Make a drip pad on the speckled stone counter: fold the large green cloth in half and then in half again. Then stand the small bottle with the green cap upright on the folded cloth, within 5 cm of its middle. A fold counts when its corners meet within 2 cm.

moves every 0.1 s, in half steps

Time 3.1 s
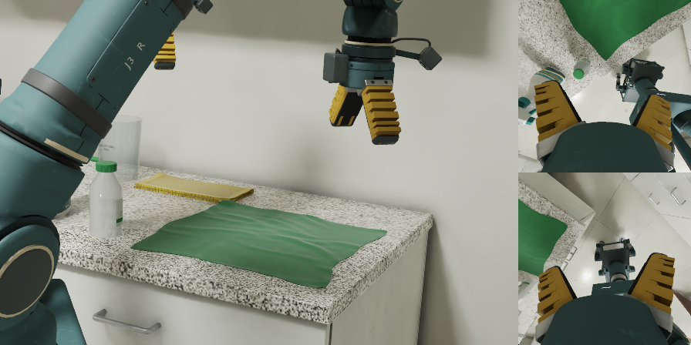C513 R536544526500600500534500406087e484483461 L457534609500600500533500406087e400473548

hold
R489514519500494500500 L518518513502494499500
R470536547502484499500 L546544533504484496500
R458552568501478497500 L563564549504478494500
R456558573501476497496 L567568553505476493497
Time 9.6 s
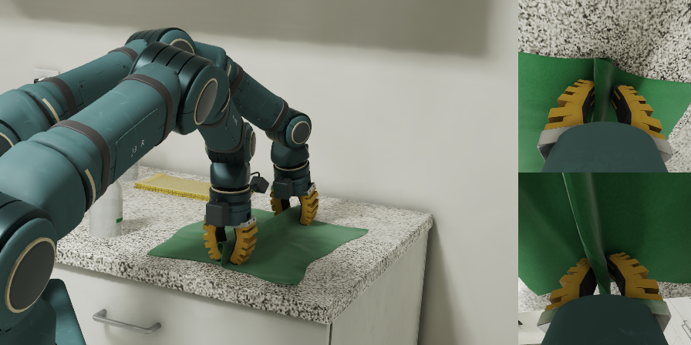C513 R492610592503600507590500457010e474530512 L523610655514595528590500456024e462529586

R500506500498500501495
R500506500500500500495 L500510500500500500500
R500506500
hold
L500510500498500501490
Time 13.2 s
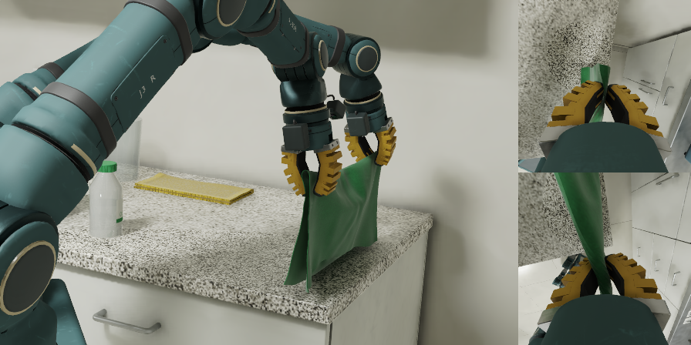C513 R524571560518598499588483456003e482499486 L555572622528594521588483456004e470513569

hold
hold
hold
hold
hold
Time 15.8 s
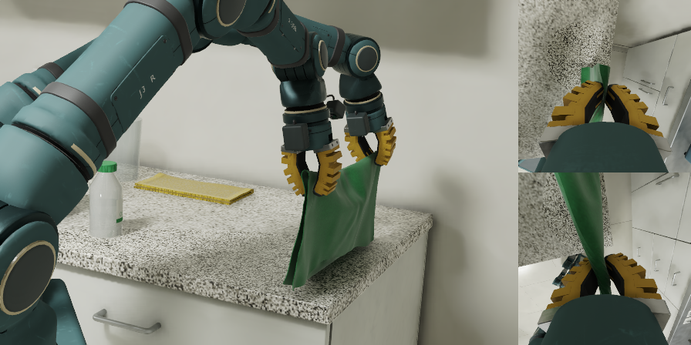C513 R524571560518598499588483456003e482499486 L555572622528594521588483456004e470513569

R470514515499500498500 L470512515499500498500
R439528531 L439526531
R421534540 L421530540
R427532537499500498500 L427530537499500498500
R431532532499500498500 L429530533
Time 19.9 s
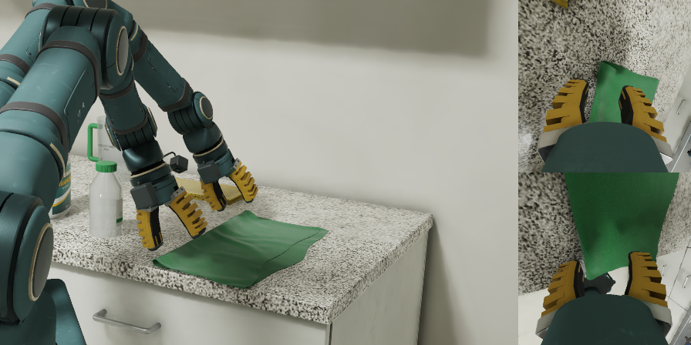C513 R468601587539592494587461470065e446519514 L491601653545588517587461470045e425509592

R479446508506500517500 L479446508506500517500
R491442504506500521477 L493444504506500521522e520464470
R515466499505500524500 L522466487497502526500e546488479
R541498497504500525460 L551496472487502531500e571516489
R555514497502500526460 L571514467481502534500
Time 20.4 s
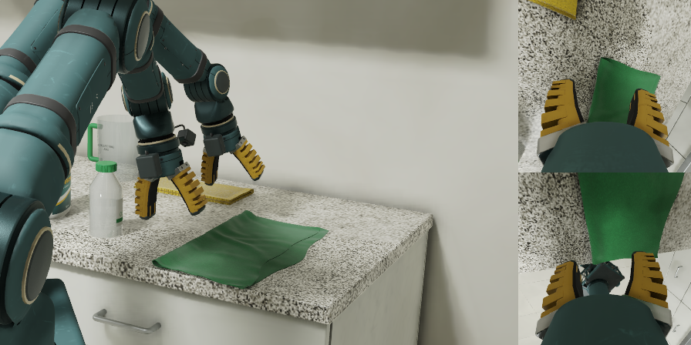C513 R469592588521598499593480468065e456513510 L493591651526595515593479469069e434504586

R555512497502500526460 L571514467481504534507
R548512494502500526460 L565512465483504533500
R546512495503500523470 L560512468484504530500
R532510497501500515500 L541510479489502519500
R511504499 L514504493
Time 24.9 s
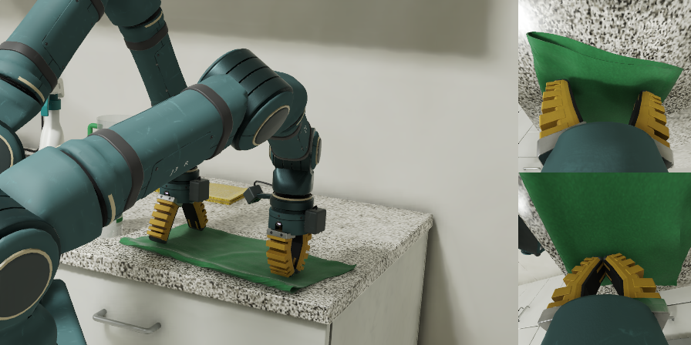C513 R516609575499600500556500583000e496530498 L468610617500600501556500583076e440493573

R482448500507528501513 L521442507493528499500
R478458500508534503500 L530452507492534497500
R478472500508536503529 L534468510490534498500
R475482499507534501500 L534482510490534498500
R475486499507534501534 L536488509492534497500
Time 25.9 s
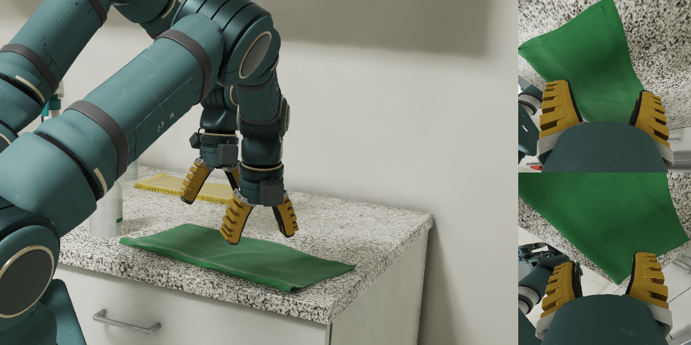C513 R503595575502599514594493534076e489511492 L485595621498599485594507534076e441497577

R476494505508534503500 L533496495492534497500
R479498506508534503500 L528498493493532499500
R479498511507534501500 L522498491493534499500
R480500510507532501500 L521500487492534497500
R479502511507534501500 L521502485492534497500
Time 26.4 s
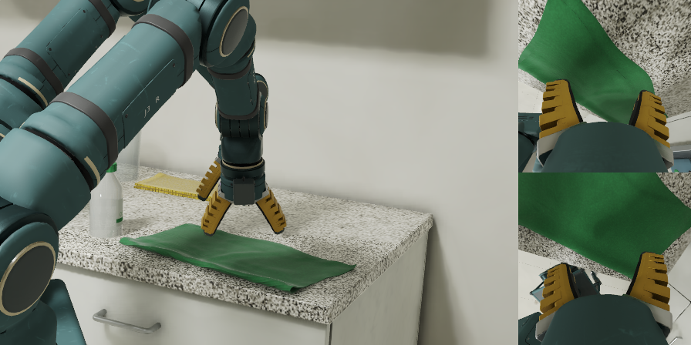C513 R497594577506598520600494502077e482506494 L493594619494598479600507502076e445501579

R479504513510534502500 L521504480493534499500
R479504515510534502500e475494513 L521506478491534500500
R480504514507534501500 L520504477490534498500
R481506516507534501500 L520506477492534497500
R481506516507534501500 L518506478492534497500
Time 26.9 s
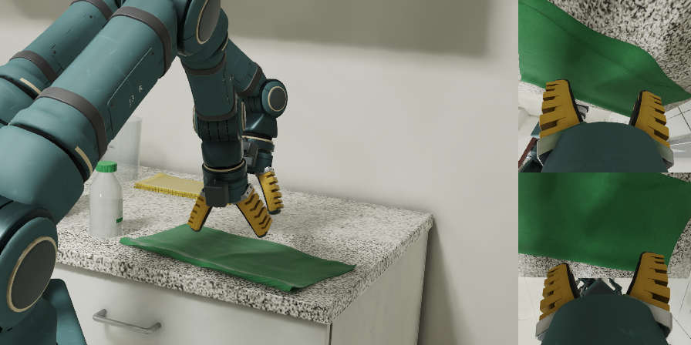C513 R492595581512596525595496469077e474504497 L498595613488596474595504470076e449505579

R481506516508534503500 L520506477492534497500
R481504516510534502500 L518506478493534499500
R480506514507532501500 L518506478493532499500
R488504508504518500500 L509502487496518500500
hold
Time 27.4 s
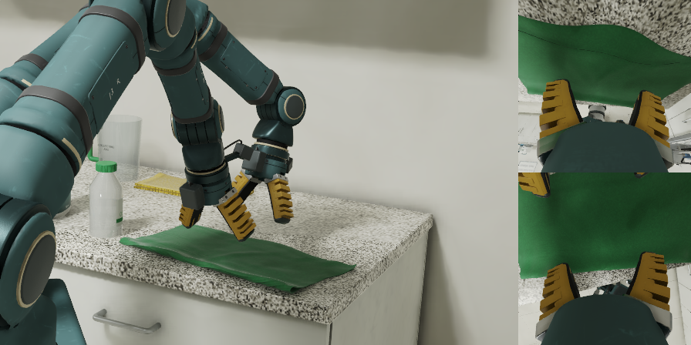C513 R487597585518594527583500444077e464505502 L502597608481594472583500444076e452507579

hold
hold
R497524504498502501500 L498526496496502502500
R496548504 L495550494495502503500
R497558504 L496558496495502503500
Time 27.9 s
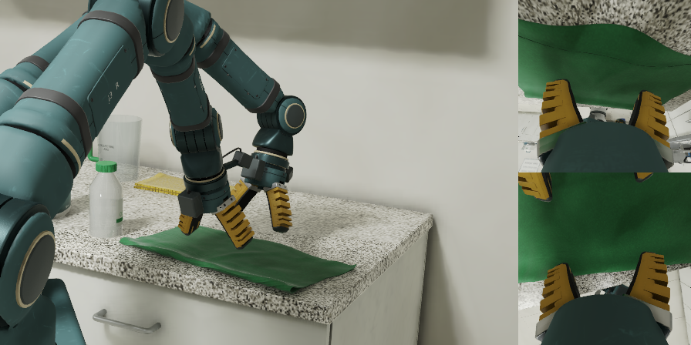C513 R487600585518595527582500443077e464508504 L502600607480594471582500443076e454510580

R498546501500502500500 L496548497
R497536499 L498536496500502500500
R499526498 L499526498
R502516499 L500514500
R500504500
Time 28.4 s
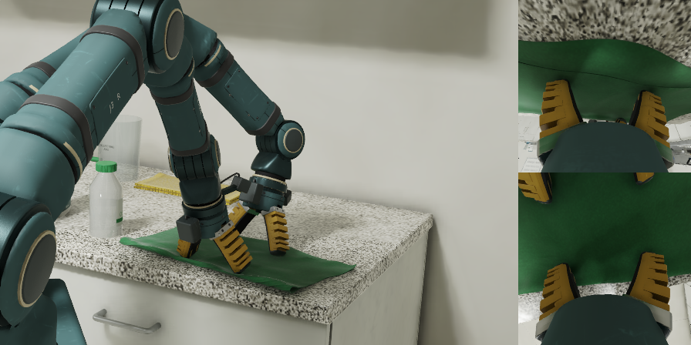C513 R486611585518595526582500442077e464512507 L502611606479593470582500442076e456515582

hold
hold
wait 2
R500500500500500500494 L500502500500500500495
R500502500 L499502498
R500502500500500500490 L499502498500500500490
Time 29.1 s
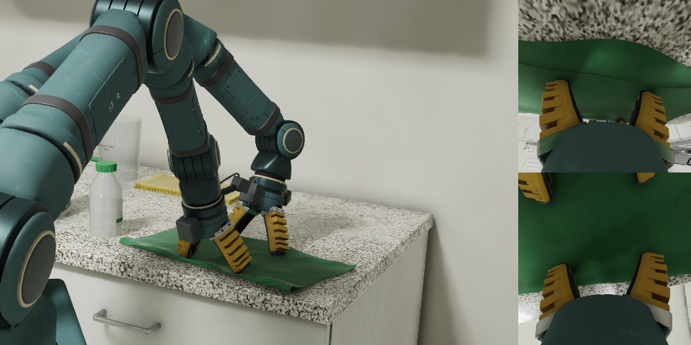C513 R486611585518595526582500442077e464512507 L501611606479593470582500442076e456515582

R499504498500500500490 L499502498498500501490
R499504498500500500490 L499502498498500501490
R499508498500500500494 L498506496500500500494
R499506498498500501490 L496506497500500500490
R498506496 L496504497
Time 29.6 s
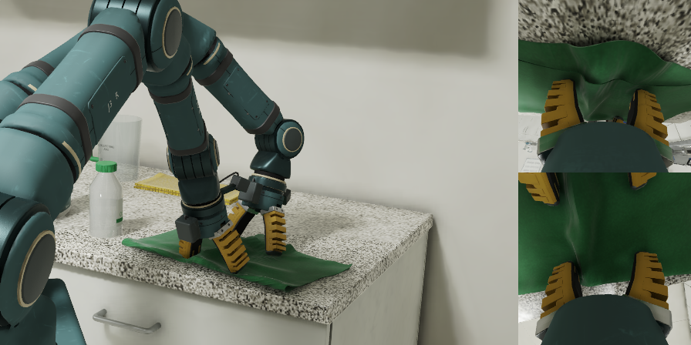C513 R486610585519595526582500443069e463512507 L501610606479593470582500442068e456514582

R498506496500500500490 L499502498498500501490
R498506496 L500504500498500501490
L500504500500500500490
R498508496498500501490 L499504498500500500490
R498508496498500501490 L499504498500500500490
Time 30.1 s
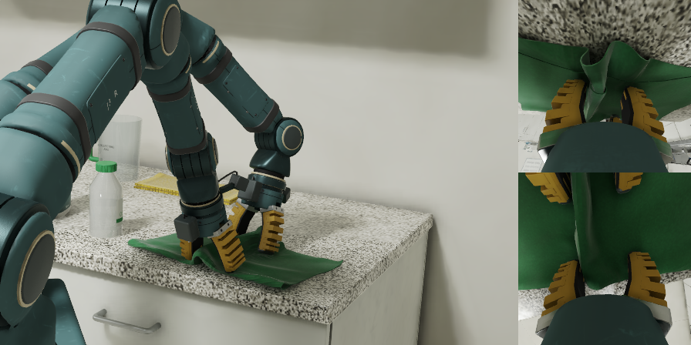C513 R486610584519594527582500443058e463511507 L501609605479593470582500443048e456513582

R498510496498500501490 L497504499498500501490
R498510496500500500490 L497504499498500501490
R498510496500500500490 L499504498500500500490
R498510496498500501490 L499504498500500500490
R496510497498500501490 L499504498500500500490
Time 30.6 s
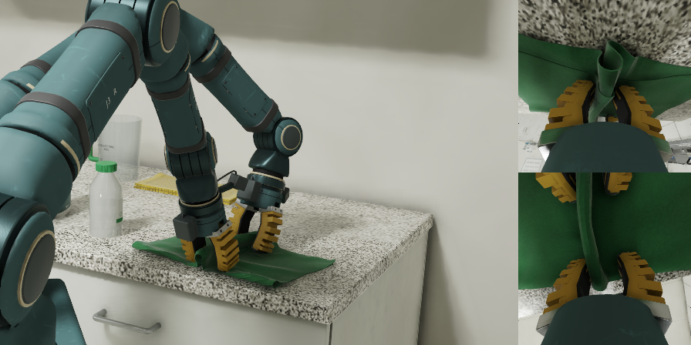C513 R485609583519595527582500443037e463510506 L501609605479593470582500443028e455513582

R496510497500500500490 L499504498498500501490
R496510497500500500490 L496504497498500501490
R498508496498500501490 L496504497500500500490
R498508496498500501490 L499504498500500500494
R498508496500500500490 L499504498500500500494
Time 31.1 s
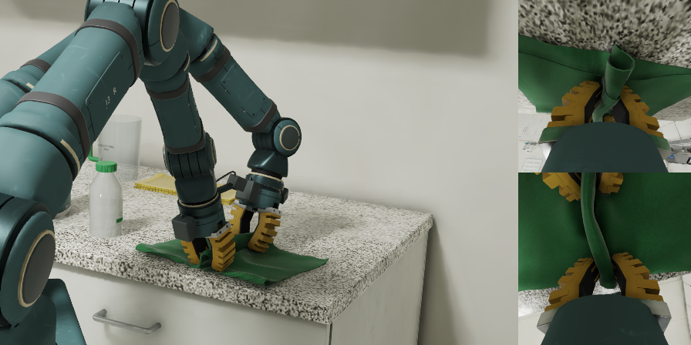C513 R485610583519595526582500443017e462510506 L500609604479593470582500443009e455513581

R497508499500500500492
R497508499498500501493
hold
R500508500
hold
hold
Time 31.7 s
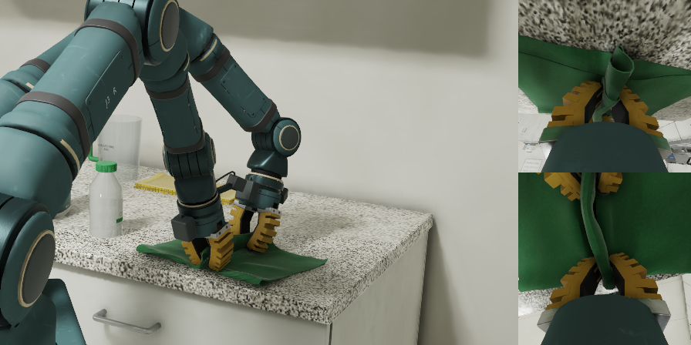C513 R485610583518595526582500443007e462510506 L500609604479593470582500443006e455512581

R500508500500502500490
hold
R500508500500500500500
hold
R502490499 L502486499
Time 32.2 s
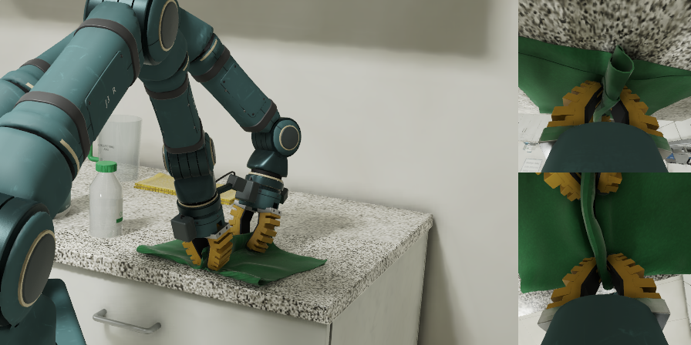C513 R485610583519595526582500442001e462510506 L500609604479593470582500443006e455512581

R504456496 L505454497499502503500
R506426495502502499500 L508428494
R505418493 L508418494
R504420496 L507418496
R507420496 L508420498
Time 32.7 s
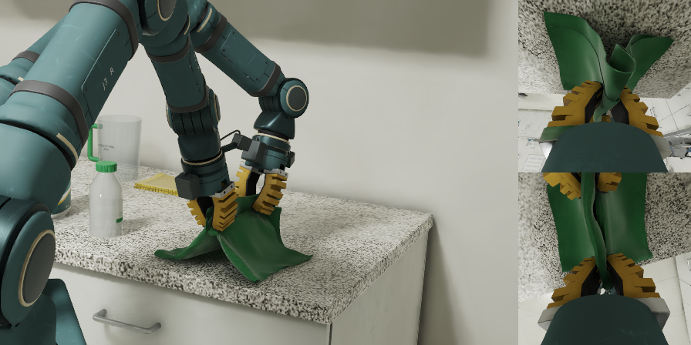C513 R486590581519594527581500442001e462500499 L502590603478593470581500442005e451504577

R512422492 L510422493
R515422490 L516422487
R527434482497500499500 L529434481
R546450470496500497500 L547450469497500499500
R564466459 L564466459496500497500
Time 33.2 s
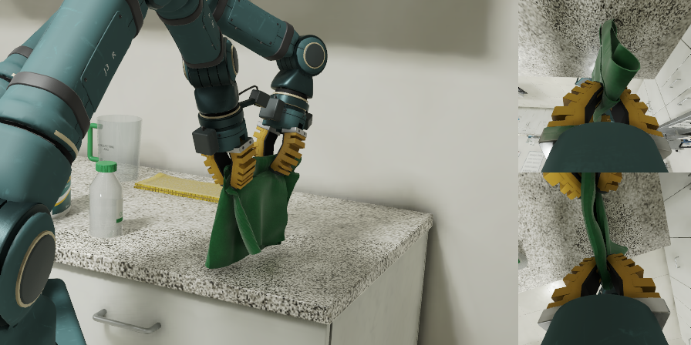C513 R494573576520595526581498442001e465492490 L510572597479593469581499442005e451499572

R570484452498500496500 L571486453498500496500
R573496450497500495500 L572498452498500496500
R573500450496500496500 L575500449497500495500
R575498449496500497500 L575498449497500495500
R575498449496500497500 L573498450496500496500
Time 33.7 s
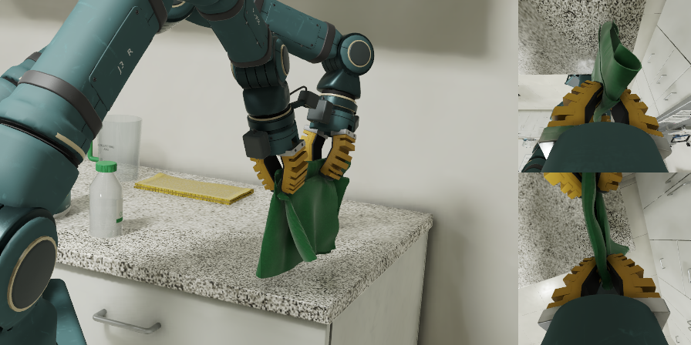C513 R514571562523594523581494442001e474489481 L530571584482593467581495442005e462504568

R557498462498500496500 L557500462
R527500482 L527502482
L504500498
hold
hold
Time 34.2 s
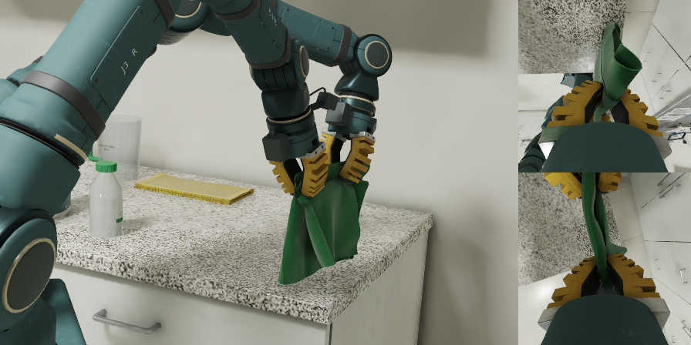C513 R520571559525594523581493442001e477488478 L535571580483592466581493442005e467508566

hold
L500500500
R498500501 L498500501
hold
L501500502
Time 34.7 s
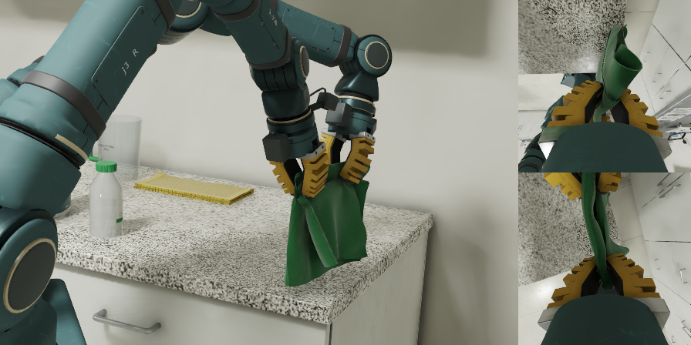C513 R520571559525594523581493442001e477489478 L535571580483592466581493442005e467507566

hold
hold
hold
hold
hold
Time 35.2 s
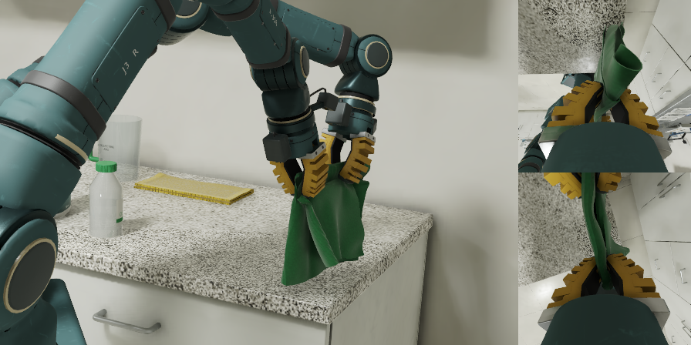C513 R520571559525594523581493442001e477489478 L535571581483592466581493442005e467508566

hold
hold
hold
hold
hold
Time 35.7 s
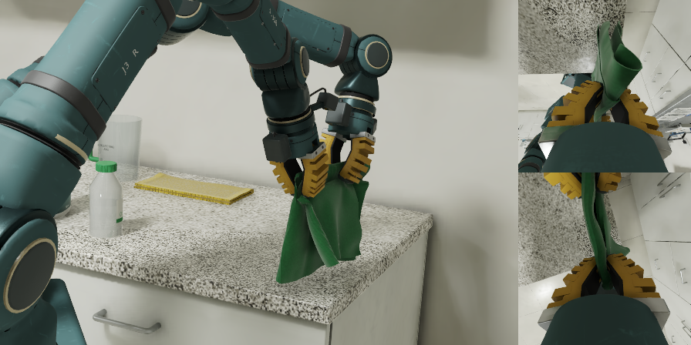C513 R520571559525594523581493442001e477489478 L535571581483592466581493442005e467508566

hold
hold
hold
hold
hold
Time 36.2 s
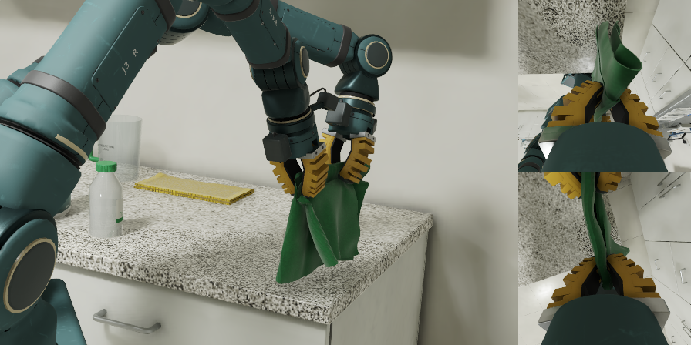C513 R520571559525594523581493442001e477489478 L535571581483592466581493442005e467508566

hold
hold
hold
hold
hold
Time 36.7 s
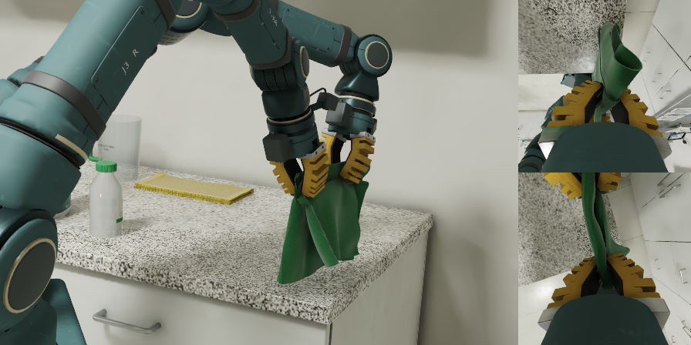C513 R520571559525594523581493442001e477489478 L535571581483592466581493442005e467508566

hold
hold
hold
hold
hold
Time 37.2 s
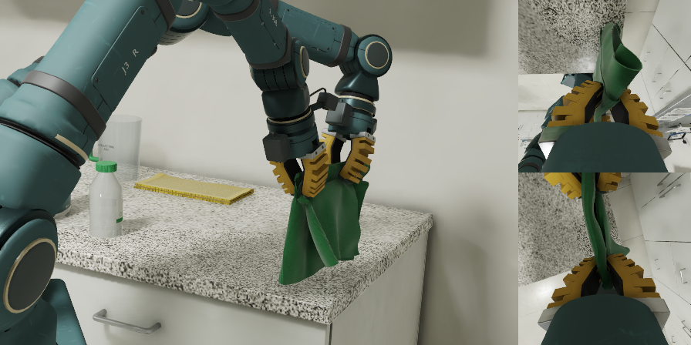C513 R520571559525594523581493442001e477489478 L535571581483592466581493442005e467508566

hold
hold
hold
R472514521496500497500 L472514521500500496500
R444526540496500496500 L443528542498502492500
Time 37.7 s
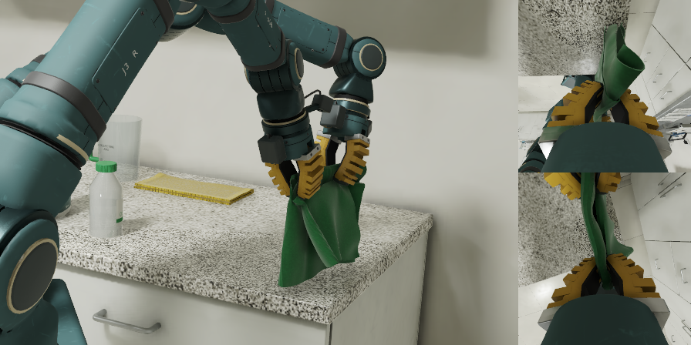C513 R516573561525594521581491442001e476489480 L532573583485593466581492442005e465506567

R426532553495500494500 L427532555496500491500
R431530550496502493500 L431530550495500494500
R434534547496502493500 L434532547495500494500
R432532548494500492500 L435532548495500494500
R432534548494498492500 L433534549494500492500
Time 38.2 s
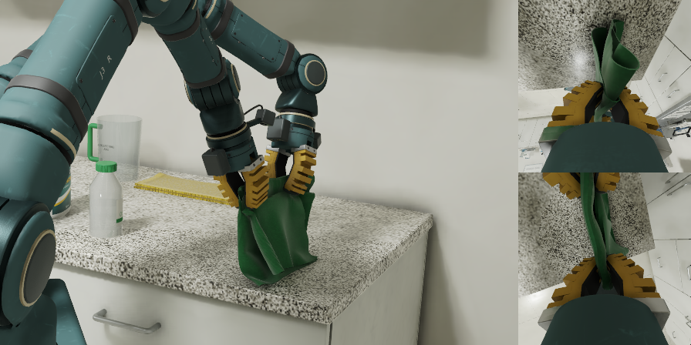C513 R497582575532593517580483442001e462495494 L513582597491592461580483442005e452503575

R438538545494500492500 L438538545493500490500
R442546540492500488500 L444546540492500488500
R447552538491500487500 L450552539491500487500
R453554535490500485500 L451554536491500487500
R454556534490500485500 L453556535490500485500
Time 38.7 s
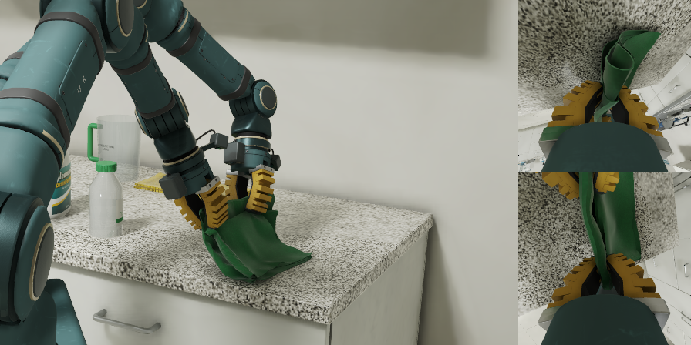C513 R483595585543590509577469444001e449508508 L498595607502589454577469444005e443506584

R454556532490500485500 L454554534490500485500
R454552530488500486500 L457552531490500485500e464538540
R473532518493498490500 L474532520e472528530
hold
R502498499 L502498499500500500500
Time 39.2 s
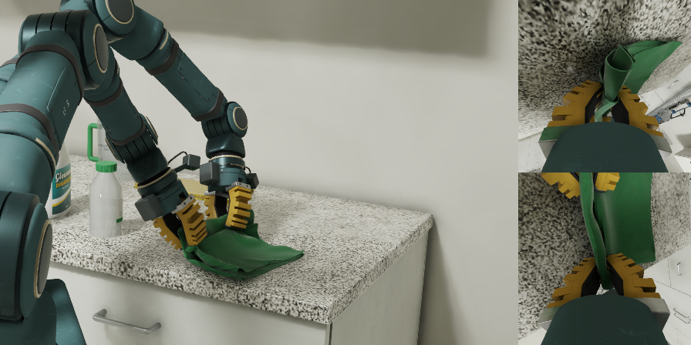C513 R475604590551586504574459447001e440521515 L491604613509585449574460446005e436513591

hold
hold
R498500501 L500500500
hold
hold
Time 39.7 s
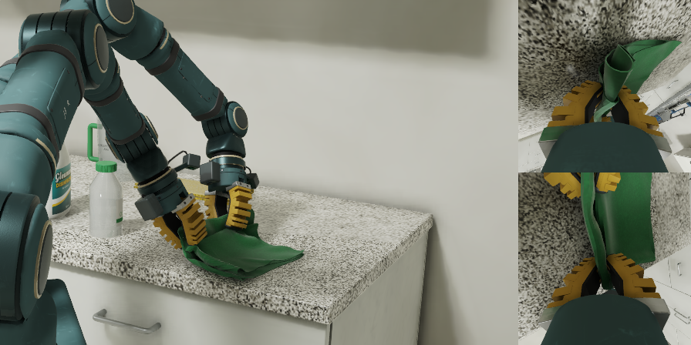C513 R475604590550586504574459447001e440521515 L491604612509585448574459446005e436513591

hold
hold
hold
Le490506507
R500500500 Le484510513
R500500500500500500540 L500500500500500500540
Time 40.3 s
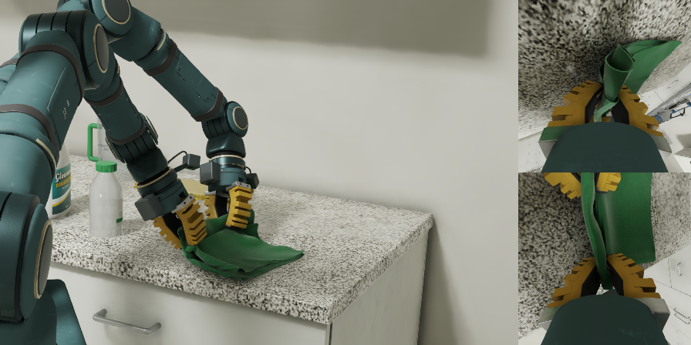C513 R475604591550586504574459447001e440521515 L491604613509585448574460446005e434514592

R500500500501502502540 L500500500500500500540e490506507
R496498502501502502540 L498498501498500501540
R484490513501500502540 L483490511498500501540
R470478520502500504540 L471478519504500503540
R464460509506500508523 L474460520513498504533
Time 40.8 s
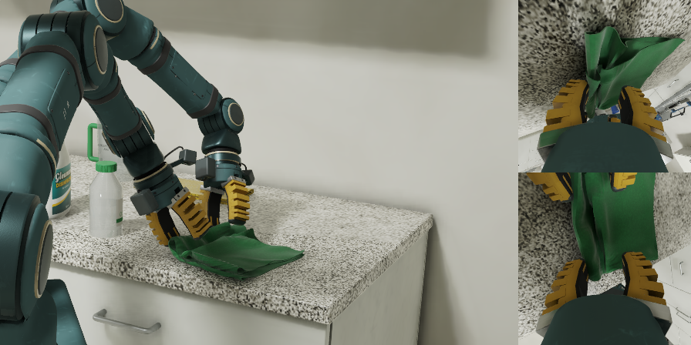C513 R472602593549587504575461446058e439521516 L488602615508585449575461446046e431513593

R467442497511500512500 L481444516521496505500
R474434484513500516500 L491434509523494506500
R480436474512500519500 L495432507526494507503
R506452450511502517500 L483436506521490507500
R531472428507504514504 L470442504514488506503
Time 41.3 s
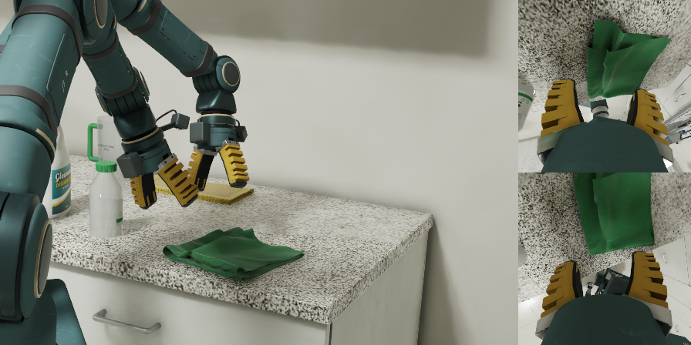C513 R466586587536592514579478442066e442503505 L484585618506594468580476444068e427498583

R544480418505506513500 L462444504512486505500
R544480418505506513500 L460446505511486504503
R541480417506506513500 L458452505511488504500
R544480415506506513504 L450458507511486504500
R542482418504506512500 L443470506512486505500
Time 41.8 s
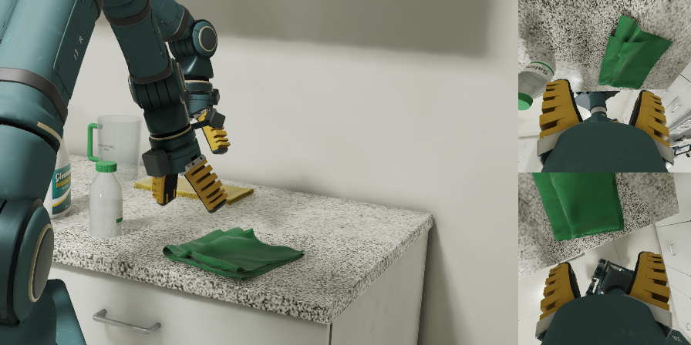C513 R478581564526595518577491437075e453487487 L472571619506598479587485453076e418487573

R544482418504506512500 L432480507512484505504
R542482418504504512500 L424492509512484505500
R543480416504504512506 L418498510512484505500
R542480418504506509500 L413502510512484505500
R544482418504506509500 L409506510514484506503
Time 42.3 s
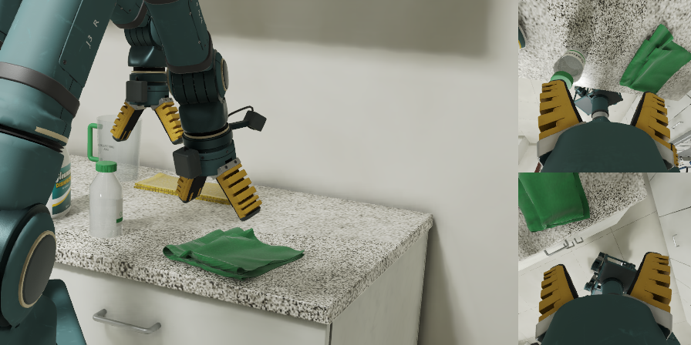C513 R490576542517596521575502433082e463477467 L451569621503600491594494466081e409480564

R543482416504504512500 L408506508514482506500
R540482424503504510500 L419504507512484505500
R524488454503504505500 L452504506
R506496486501502502503 L484502504503498501500
hold
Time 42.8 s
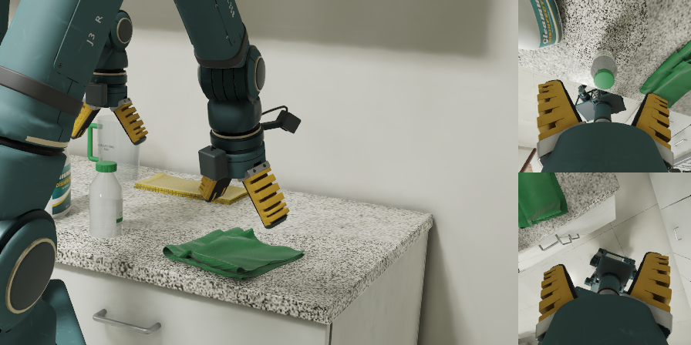C513 R498572526511596524572509431082e469474451 L434570623501600500597499476084e404477558

R501502502
hold
L500500500
hold
hold
